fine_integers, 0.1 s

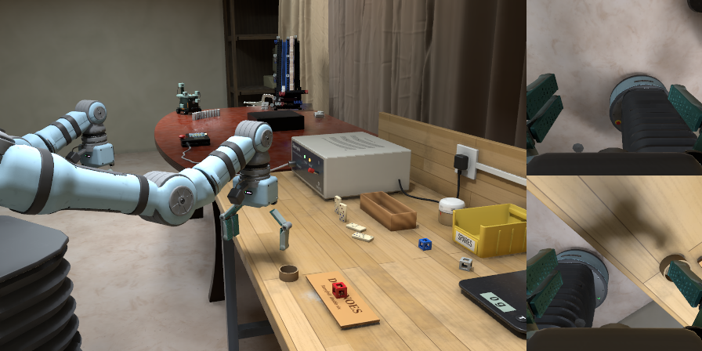R 535 -298 808, 0 0 -100, 0 -100 0, 120. L 552 212 829, 0 0 -100, 0 -100 0, 120. Camera -227 -792 1211, 82 51 -27, 52 -85 -3
53498,-29807,80761,-31415,-13,22,11993,55209,21191,82930,31413,15,-10,11999

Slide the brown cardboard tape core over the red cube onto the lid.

53307,-30561,80736,-31412,398,26,10596,55203,21188,82895,31416,16,-7,12000
